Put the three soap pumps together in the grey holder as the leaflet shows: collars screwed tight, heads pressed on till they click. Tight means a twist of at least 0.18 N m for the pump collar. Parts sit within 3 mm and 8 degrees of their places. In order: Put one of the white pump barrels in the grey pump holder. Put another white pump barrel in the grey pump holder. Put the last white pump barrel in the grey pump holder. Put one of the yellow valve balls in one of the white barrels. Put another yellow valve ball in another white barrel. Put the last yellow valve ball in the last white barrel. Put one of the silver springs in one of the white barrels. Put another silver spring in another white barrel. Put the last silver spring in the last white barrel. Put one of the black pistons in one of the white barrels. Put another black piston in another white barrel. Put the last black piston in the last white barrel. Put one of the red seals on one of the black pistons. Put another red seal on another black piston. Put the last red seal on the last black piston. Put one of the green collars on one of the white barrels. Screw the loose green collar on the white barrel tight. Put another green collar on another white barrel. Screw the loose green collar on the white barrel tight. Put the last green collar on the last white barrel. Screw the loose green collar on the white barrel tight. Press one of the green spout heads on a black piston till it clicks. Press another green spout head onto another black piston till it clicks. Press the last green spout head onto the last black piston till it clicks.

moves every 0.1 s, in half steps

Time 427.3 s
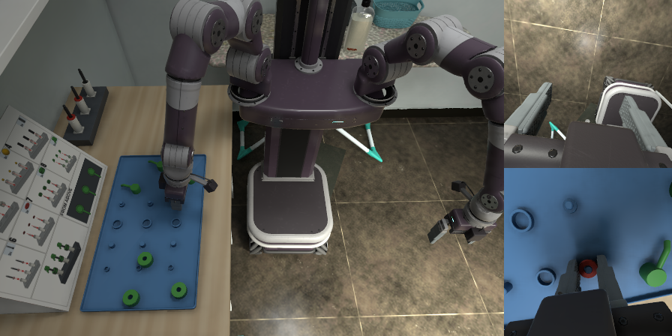C554 R449705369483598501506500600026e477588402 L640716349500600500400500500094e623603388

R502500502498500500495
hold
hold
hold
R502498504500500500495
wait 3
R502486502
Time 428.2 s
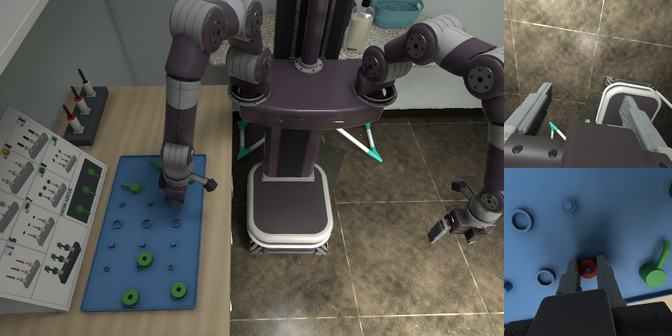C554 R449705370483599500506500600025e476588402 L640716349500600500400500500094e623603388

R502474504
R492468516
R478466530500500502500
R455466553502500504500
R435466577504502506500
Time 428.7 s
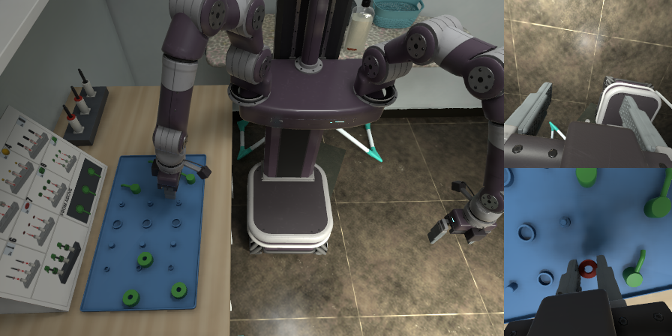C554 R443697376482598500505501600025e476582410 L640716349500600500400500500094e622603388

R422466593504504506500
R414468601504504508500
R412470605504502510500
R414470607504502510500
R414468607504504510500
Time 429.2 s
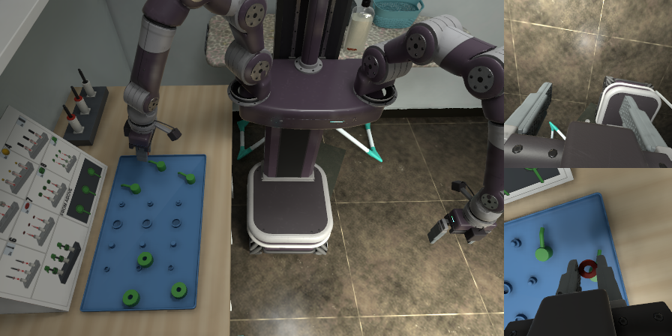C554 R420688403476597502507500600025e469576426 L640716349500600500400500500094e623603388

R414468607506504512500
R414468605506504512500
R414466605506504510500
R412468605506504510500
R412470607506502510500
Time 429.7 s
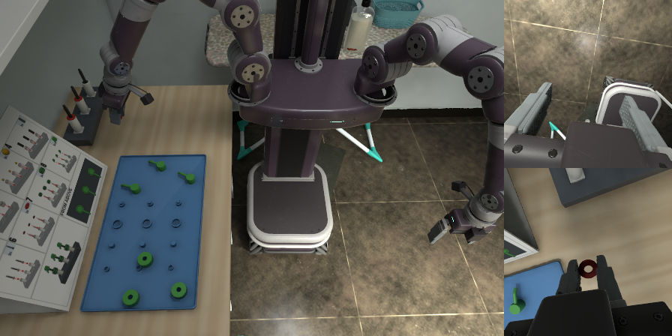C554 R399681428469595505510498599025e463574439 L640716349500600500400500500094e623603388

R412472607504502510500
R412472607504504510500
R414472607504504510500
R416472607504502510500
R418474601504502508500
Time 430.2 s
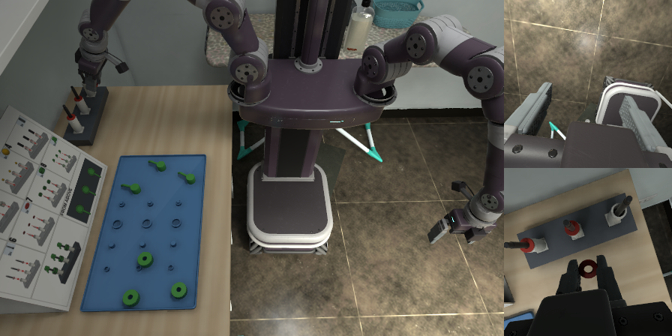C554 R376674456462592509513496599025e453578451 L640716349500600500400500500094e623603388

R424478591504502506500
R441486571504502506500
R461490547
R482494524502500504500
R496498508
